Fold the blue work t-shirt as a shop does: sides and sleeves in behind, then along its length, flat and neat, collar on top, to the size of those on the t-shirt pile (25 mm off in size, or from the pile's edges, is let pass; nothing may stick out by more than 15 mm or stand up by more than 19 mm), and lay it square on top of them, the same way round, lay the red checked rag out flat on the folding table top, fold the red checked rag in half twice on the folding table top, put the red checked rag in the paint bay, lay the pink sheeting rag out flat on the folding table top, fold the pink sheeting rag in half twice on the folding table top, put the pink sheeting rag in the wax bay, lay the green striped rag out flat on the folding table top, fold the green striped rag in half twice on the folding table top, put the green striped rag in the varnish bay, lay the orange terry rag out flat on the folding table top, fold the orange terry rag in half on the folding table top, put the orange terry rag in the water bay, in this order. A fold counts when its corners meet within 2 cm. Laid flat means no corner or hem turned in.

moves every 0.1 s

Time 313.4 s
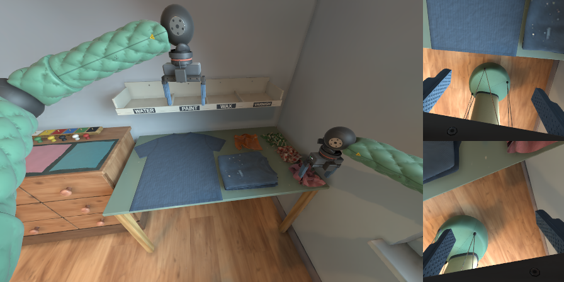C538 R618628355500600499600500497110e690581250 L477547372500600500600500499110e361532341 E501537

R499498499 L499499499
B501505504
B502517512
B503532522
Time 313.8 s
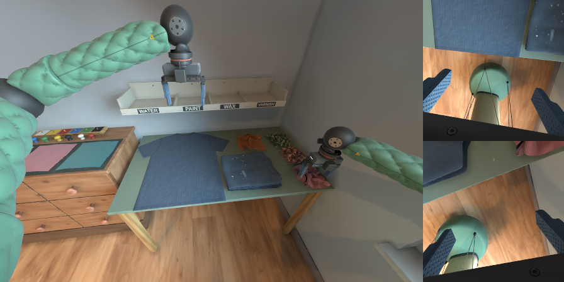C538 R616629355499600499600501497110e688582249 L476547372499600499600501498110e361532343 E501537

B505544531
B506548533
R497497499 B505545530
B504535526
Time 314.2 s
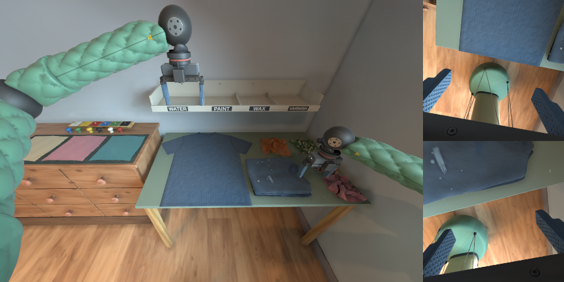C538 R618627355500600499600500497110e695582248 L477548372501600499600499499110e366532341 E501537

L512496495 B503520516
B502507506
B505501501
B512500501
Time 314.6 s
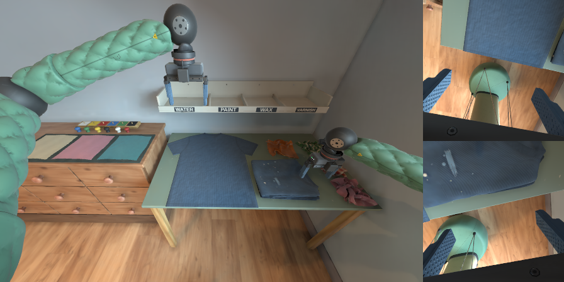C538 R618628355499600499600501497110e689580250 L479547372499600500600501498110e362531343 E501537

B518500500
B523500499
B528500500
B531499500
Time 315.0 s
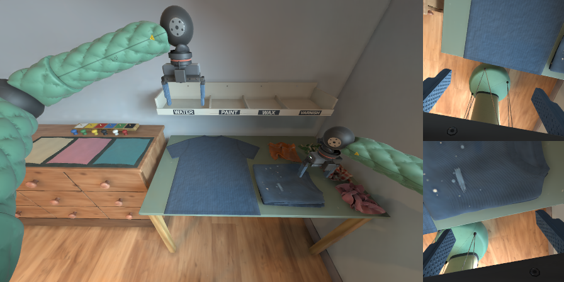C538 R618628356500600499600500497110e690582250 L477548373500600499600500499110e362532340 E501537

B533499499
B533499499
B531500499
B528500500
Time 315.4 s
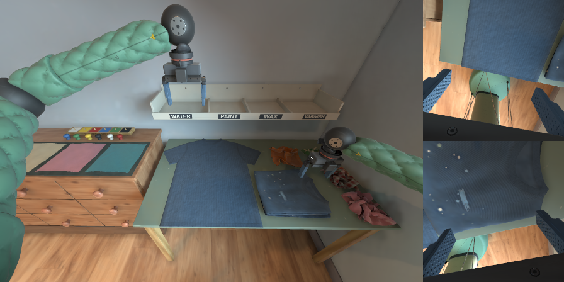C538 R617628355499600499600501497110e689581248 L478547372499600499600500499110e361532340 E501537

B525500500
B520500500
B514500500
B507500500
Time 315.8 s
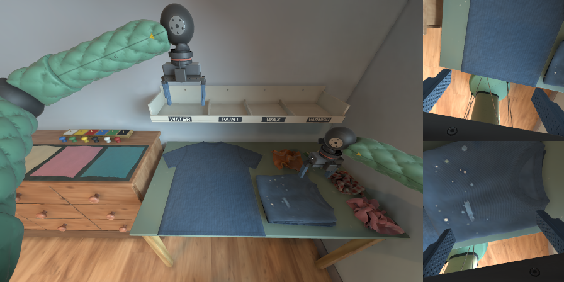C538 R618628354499600499600500497110e690581249 L478547371500600499600500499110e362531340 E501537

hold
hold
hold
hold
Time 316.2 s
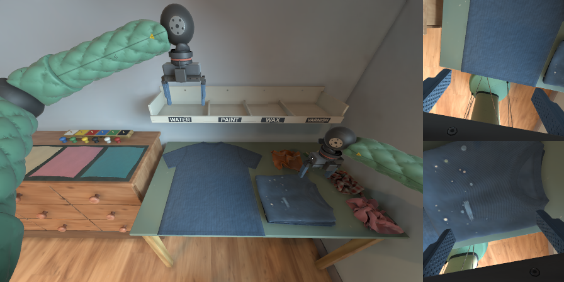C538 R618628355499600499600501497110e690581251 L477547372500600500600500499110e361532342 E501537

hold
hold
hold
hold
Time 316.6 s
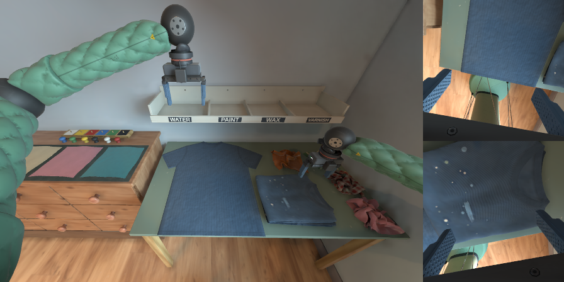C538 R618628355499600499600501497110e690581250 L478547372500600499600500499110e362532341 E501537

R499498498 E500503
E499519
E497542
E497557
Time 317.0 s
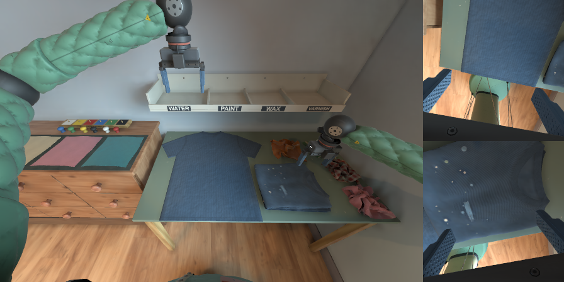C544 R617626358499600499600501498110e690579253 L477545373500600499600500499110e361530342 E500543

E497553
L499499499
hold
hold
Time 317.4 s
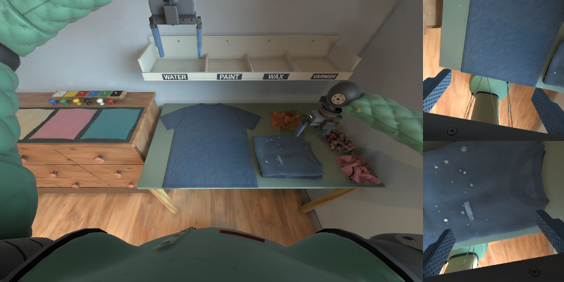C552 R616623361499600499600501499110e689576258 L475542376500600499600500500110e360527344 E500552

hold
hold
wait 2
R490499498501501500500 L494509499501497500500e495498496
R480500496501503500493 L489522499501494499493e486493488
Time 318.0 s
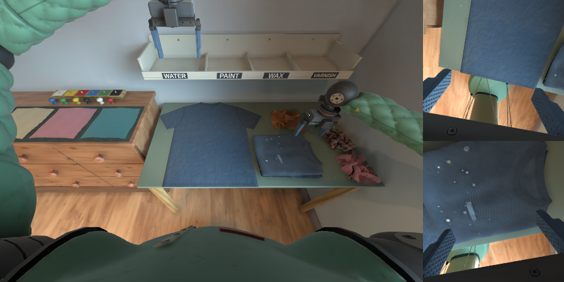C552 R613623361499600500600501498110e689577258 L474546376500600500600500503110e358526342 E500552

R468501494502505499500 L483533500502490499500e479490482
R460502493503506499489 L479542502502487499495e478502483
R457503492503506499500 L480546503502486498500e480518487
R457504493503506499495 L481546504503486498496e484526490
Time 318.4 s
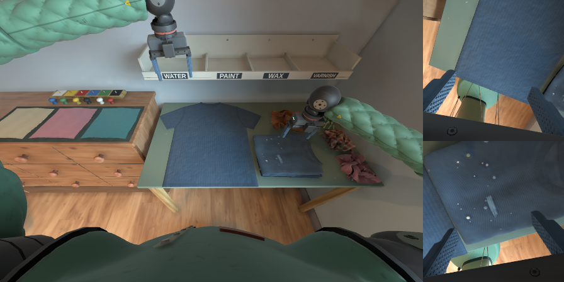C552 R596625358501600504599499489094e685589266 L466565378501600503597498522095e349527335 E500552

R458505492503506499500 L480543504503487499500e484524489
R458505491503506500496 L478543503502486499495e483523487
R458504490503506500500e483518527 L479541503502486498500e485522487
R457504489503506499496e484511532 L480542504503486498496
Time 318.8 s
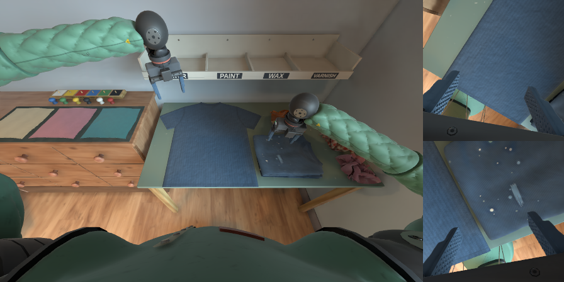C552 R578628355503600508598499479086e677600275 L458584380502600507590495542086e341536328 E500552

R458504490503506499500e483508534 L481541505503486499500
R457506490503506500495e481508534 L481538507503486499495
R459507491503506500500e481506534 L481535507503487499500
R459507490503506500496e478507535 L480534507503486499496
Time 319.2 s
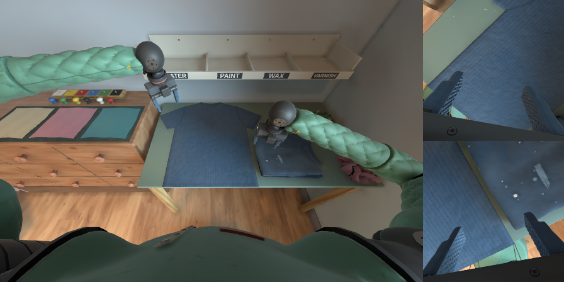C552 R560631351505599512595499470077e670602289 L450601383502599511580492560077e336544322 E500552

R459506490503506500500e476506537 L481532507503486499500
R459506490503506500495e476498541 L482531507503486499496
R459505490503506499500e476493544 L483529508503486498500
R460504490503506499497e472492544 L485527509502486498496
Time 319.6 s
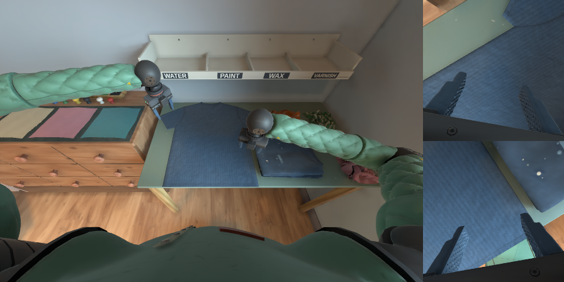C552 R543634347508598517592500461069e660602307 L442615387501599515565487575069e332551317 E500552

R460504490503506500500e470489544 L486524509502488499500
R460505490503506500497e467484547 L486522510502489499497
R459505488503505499500e462479550 L486520510501491499500
R458505485503505498497e456476552 L487518511500492499497
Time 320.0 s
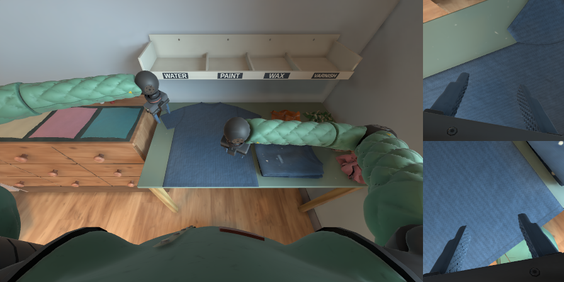C553 R525637342511597521588500453063e646595327 L436626392500599517552486584063e330555315 E500552

R457505484503505498500e450473552 L487517514500492499500
R458505484502505498497e446470550 L487516515500492499497
R460504484502505498500e443465547 L488513516500492499500
R459505483503506499497e438463544 L489513518500492499497
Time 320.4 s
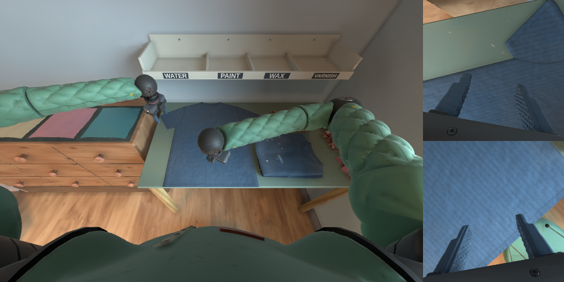C553 R506639335516596524584499446057e621582350 L430633399500599516541485590057e331558314 E500552

R459506483503506499500e434462539 L490513520500492499500
R460508483502505498497e430466532 L491513521500492499497
R460507483502505498500e433481523 L491512522500493499500
R461507483503505498497e435484518 L490512523500492499497
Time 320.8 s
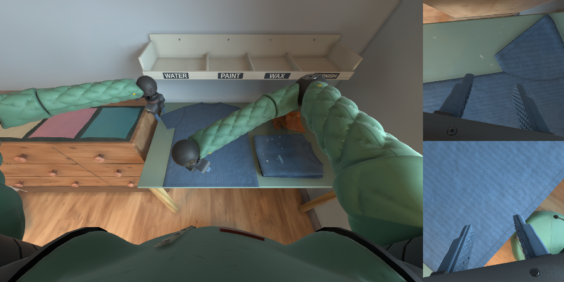C553 R488643328522594527579499439051e591569364 L426640409500599515529486595051e334560317 E500552

R461507484503505499500e436488512 L490513524500492499500
R462507486503505499497e437485508 L490513524500492499497
R462509487503505498500e440491505 L491515524500492499500
R463509489503505498497e445495501 L491514524500493499500
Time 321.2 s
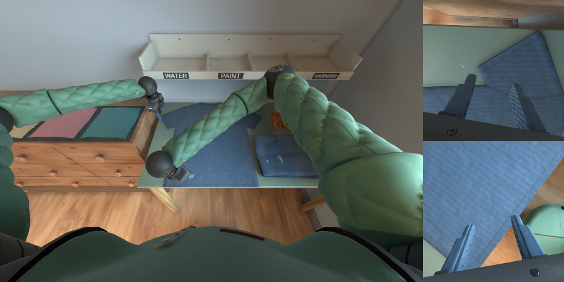C553 R472647323527592530574500433045e562563368 L422647420500599514517486598048e338564320 E500552

R466511492503505498500e453502498 L491516524500492499500
R467513495503505499497e459510495 L492518525500492499495
R469516497502505499500e464516493 L491521526497494499500
R470519499502505498497e466518492 L490523528494495500500
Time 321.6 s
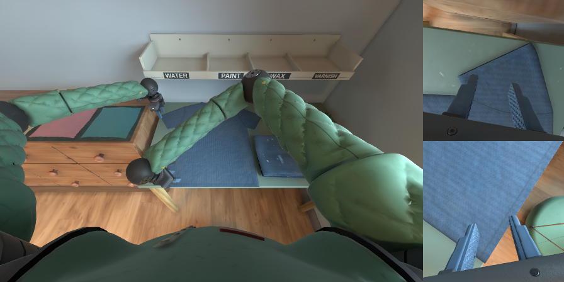C553 R457654321532590531569500427039e542566367 L419653429500599513509487599043e343567325 E500552

R507496500500499501500e507498501 L502499499500500500500
R520487500499497502500
L503499500
L501497499500500500503
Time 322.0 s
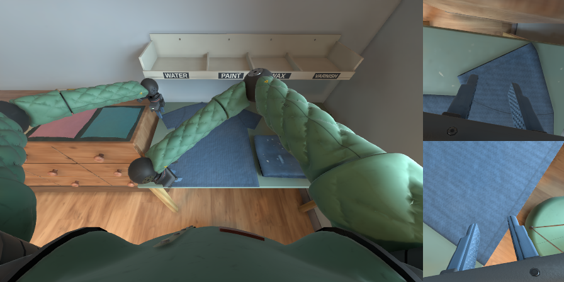C553 R460652321530590531570501429039e544565367 L419654428500599512508488599043e342567325 E500552

hold
R499499499 L500498499
R494503499501501499500 L499503500501500500497
R488509499501502499500 L498509500501499500496
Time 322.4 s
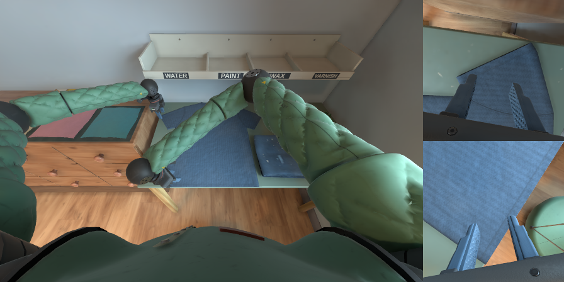C553 R458654321532590531569501428039e542566366 L418656429501599513508487599042e342568325 E500552

R482514499501502499500 L496516500501498500500
R478516499502503498503 L496519500501498500500
R481516499503504498500 L495518500500498500500
R485515498502503499500 L495515501500497500500
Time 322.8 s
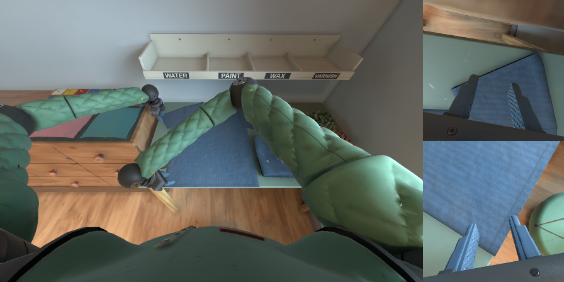C553 R450661321536588532566501424042e532571363 L416664429500599513505487599042e344571325 E500552

R489514500501502499496 L497513506497498500500
R492513501 L497511513495498500503
R495511501501501500500 L498508523494498500500
R496509501 L499507528493499500500
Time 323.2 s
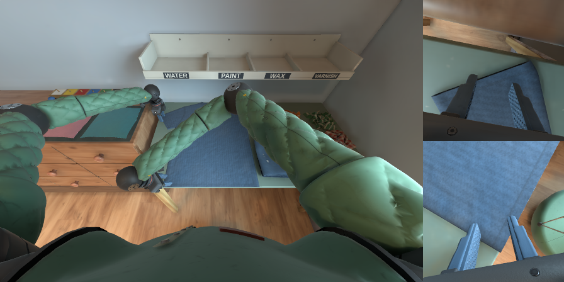C553 R446667322538587532564501423038e527575361 L415669437501600505502495600045e349575330 E500552

R497507500 L499504527494499500496
R500505500 L499501520497499500500
L500498510
hold
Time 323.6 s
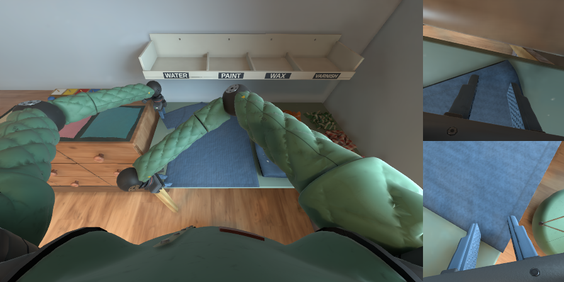C553 R445669322538587532564501423038e526576360 L414671444501600500501500600040e358576336 E500552

L500498499
hold
hold
hold
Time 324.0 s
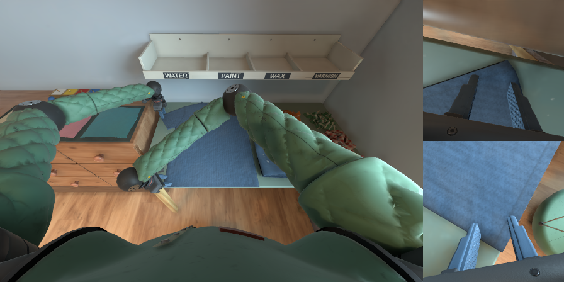C553 R445669322537587532564501423038e526576361 L414671444501600500501500600040e358577336 E500552

hold
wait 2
R500499499 L501497499
L501496499
L501495498
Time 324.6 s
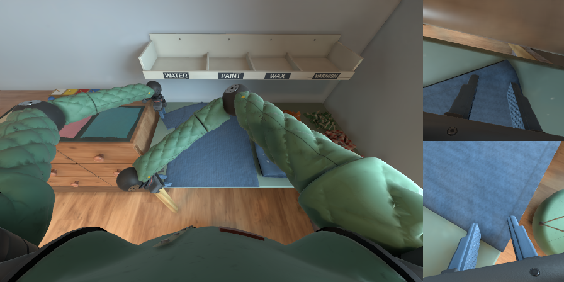C553 R445669322537587532564501423038e526576360 L414671444501600501501499600040e358576336 E500552

hold
hold
hold
R501501499 L500501499
R500503499 L499505500499499501500
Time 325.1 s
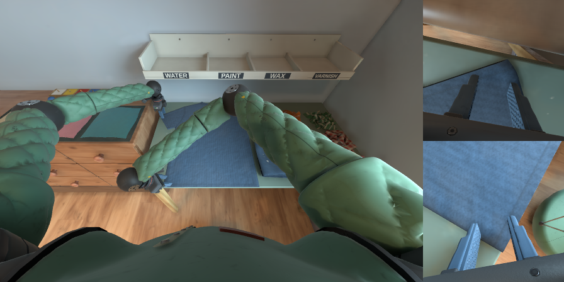C553 R445670322537587532564501423038e526577360 L414671444501600501501499600040e357576336 E500552

R499504499 L499506500
R499505500500501500500 L500506500
R500505499 L500506499
R500504499 L500505499
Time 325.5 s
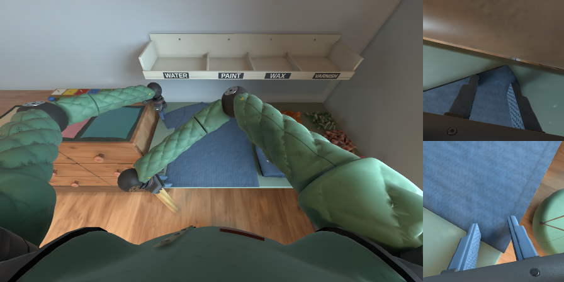C553 R445672322538587532563501423038e525578360 L413674445500600499500501600040e359578337 E500552

hold
hold
hold
R500500499500500500492 L500501499500499500490
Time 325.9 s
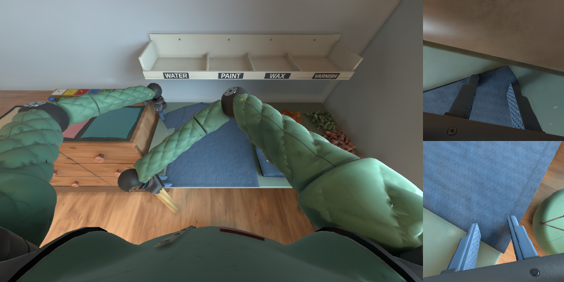C553 R444673323538587532563501423038e525579360 L413675445500600500500500600040e359578337 E500552

L500501499500499500490
L500501498500500500490
L501501498500500500504
R501500500500500501495 L501501498500500500497
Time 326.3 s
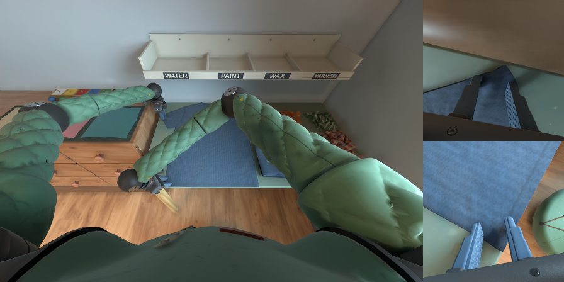C553 R444673322539587532563500423031e525579360 L413675445500600499499501600035e359578337 E500552

hold
hold
hold
R500500499501500500494 L500501499500500501492
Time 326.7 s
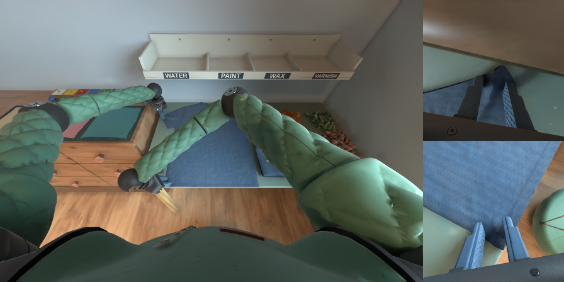C553 R444673323538587532563500423026e525579360 L413675445500600499499501600028e359578337 E500552

hold
hold
hold
R501501499500500501494 L501501498501500500495
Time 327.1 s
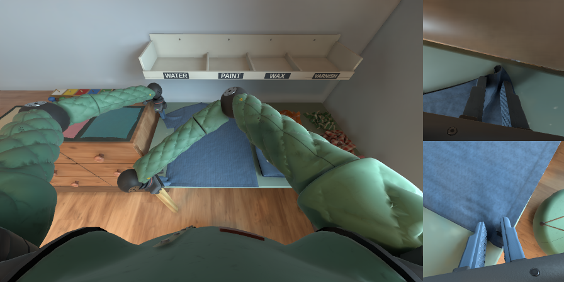C553 R444673323539586532563501423021e524578360 L413675445500600499500501600020e359578338 E500552

hold
L500501498500500500500
hold
R501500500500500500495 L500501499500500500494
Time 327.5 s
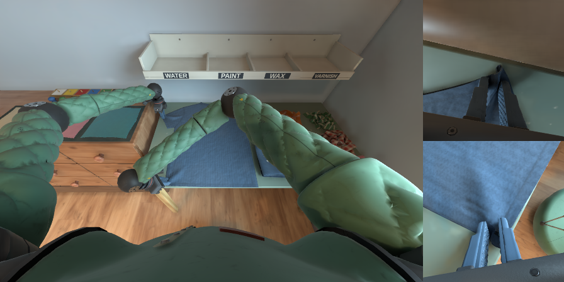C553 R444673322538587532563501423015e525579360 L413675445500600500500500600016e359578337 E500552

hold
hold
hold
R501501499500500501497 L501501498500500500497
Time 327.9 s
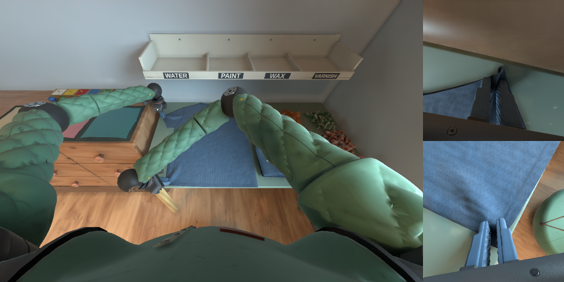C553 R444673323538587532563501423006e524578360 L413675445500600500500500600005e359578337 E500552

hold
L500501498500500500503
hold
L501501499500500500495
hold
